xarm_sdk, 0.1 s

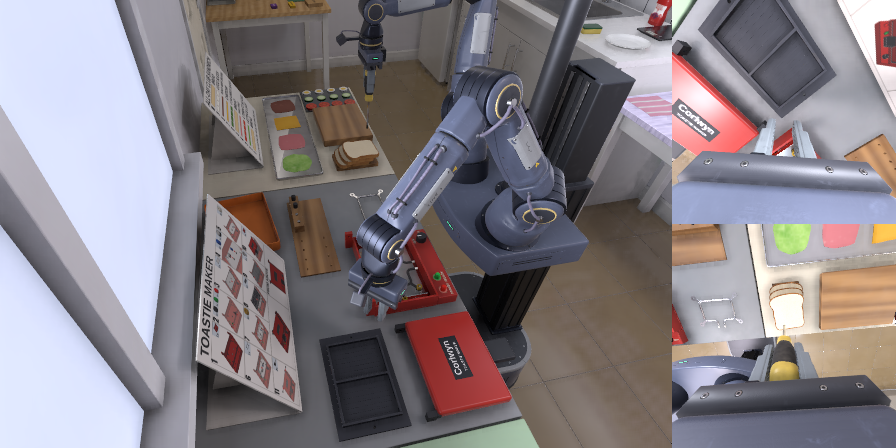R 320 -353 1110, 0 0 -100, 0 -100 0, 29. L 479 337 930, 0 0 -100, 70 -71 0, 24. Base. Camera 662 840 1691, -14 -71 -69, -98 20 -1
right.set_servo_cartesian([319.5, -353.0, 1110.2, 180.0, -0.1, -0.2])
right.set_gripper_position(226)
left.set_servo_cartesian([479.1, 337.1, 930.4, -179.8, 0.0, 44.4])
left.set_gripper_position(184)
base.move(0.0, 0.0, 0.0)

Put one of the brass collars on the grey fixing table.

right.set_servo_cartesian([319.6, -353.1, 1110.5, 180.0, -0.1, -0.2])
right.set_gripper_position(3)
left.set_servo_cartesian([469.5, 319.0, 929.2, -179.7, 0.0, 52.7])
base.move(-0.1, -0.1, 0.0)
